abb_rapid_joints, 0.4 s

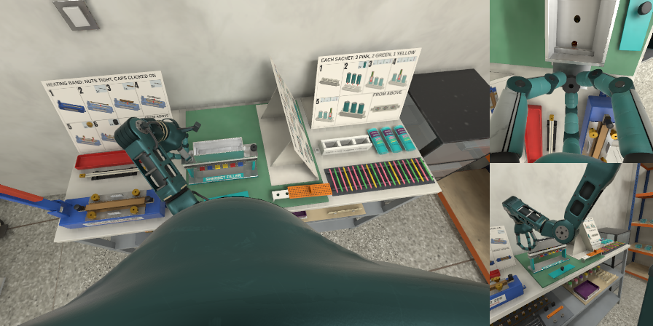R joints -32 24 96 -39 -95 -140, 501 154 163, 1 -16 -99, -92 39 -7, 17, tips 0 -17 151, 14 8 151, -16 9 151. Torso joints 748. Base. Head -7 62. Camera 94 -8 824, 47 -6 -88, -12 -99 0
MoveAbsJ [-31.7,24.3,95.7,-39.4,-95.0,-140.5], vmax, fine, tool0;
g_MoveTo 17.4;
Set_thumb [0.0,-16.6,151.1];
Set_index [14.0,8.1,150.6];
Set_middle [-15.8,9.1,151.0];
Set_torso [747.7];
Set_base [0.0,0.0,0.0];
Set_head [-7.0,62.0];

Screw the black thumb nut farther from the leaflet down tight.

MoveAbsJ [-32.1,30.5,84.7,-47.0,-105.5,-122.8], vmax, fine, tool0;
g_MoveTo 4.6;
Set_thumb [0.0,-16.3,150.7];
Set_index [13.2,7.2,150.3];
Set_middle [-14.8,8.1,150.6];
